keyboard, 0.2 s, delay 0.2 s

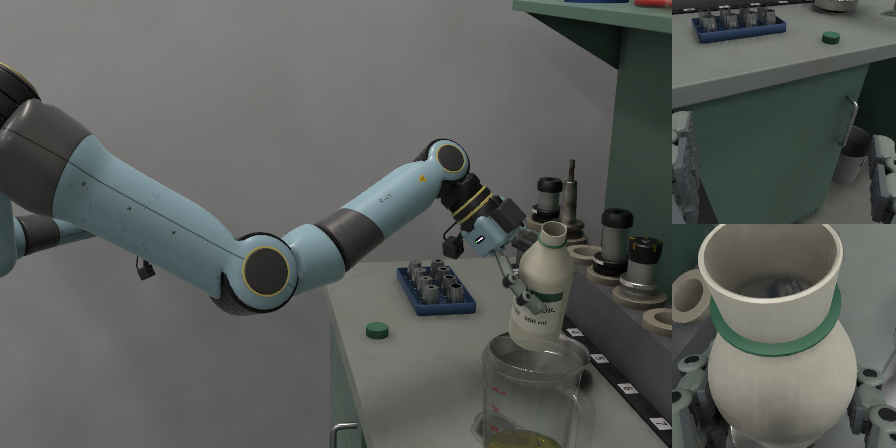R 297 425 1066, 67 69 -26, -60 30 -74, 69. L -238 530 1525, 91 25 -32, -33 1 -94, 104. Camera 599, 0 29 96, 100 0 0

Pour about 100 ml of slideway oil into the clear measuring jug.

R> d8 r2 w26 k6 q5 l1 x10
